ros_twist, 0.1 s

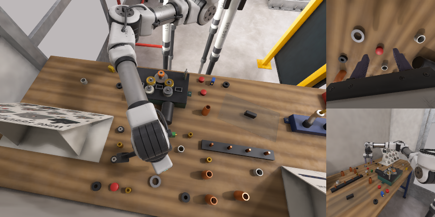R 832 -82 81, -2 4 -100, -80 -60 -1, 60. Base. Camera 911 -53 609, -44 -7 -90, -16 99 0

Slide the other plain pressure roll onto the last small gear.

twist: {linear: {x: 0.193, y: -0.004, z: -0.013}, angular: {x: -0.08, y: -0.02, z: -0.34}}
gripper: {position: 0.060}
cmd_vel: {linear: {x: 0.000, y: 0.000}, angular: {z: 0.00}}
